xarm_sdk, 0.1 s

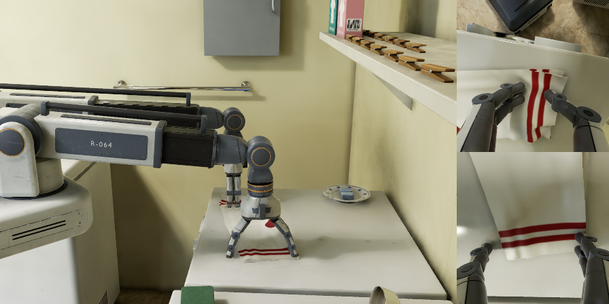R 449 -502 16, 2 -1 -100, 78 -62 3, 126, tips 0 -74 145, 12 74 146, -12 76 146. L 607 -219 18, -2 -1 -100, 62 79 -2, 30, tips 0 27 145, 12 -20 147, -12 -20 147. Camera -296 -1256 575, 62 73 -28, 76 -65 -1
right.set_servo_cartesian([448.7, -501.7, 15.7, 178.6, -0.2, 51.7])
right.set_gripper_position(850)
right.move_thumb(0.0, -74.1, 145.1)
right.move_index(11.5, 74.3, 145.8)
right.move_middle(-11.5, 75.6, 145.5)
left.set_servo_cartesian([606.6, -218.8, 17.6, -179.0, -0.3, 142.0])
left.set_gripper_position(202)
left.move_thumb(0.0, 26.7, 144.9)
left.move_index(11.5, -20.5, 146.5)
left.move_middle(-11.5, -20.3, 146.5)

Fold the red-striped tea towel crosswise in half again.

right.set_servo_cartesian([451.9, -504.3, 15.2, 178.6, -0.2, 51.7])
right.move_thumb(0.0, -75.6, 145.9)
right.move_index(11.5, 74.2, 146.8)
right.move_middle(-11.5, 75.6, 146.5)
left.set_servo_cartesian([606.8, -218.7, 16.2, -178.9, -0.4, 142.0])
left.set_gripper_position(206)
left.move_thumb(0.0, 26.9, 144.6)
left.move_middle(-11.5, -20.5, 146.7)
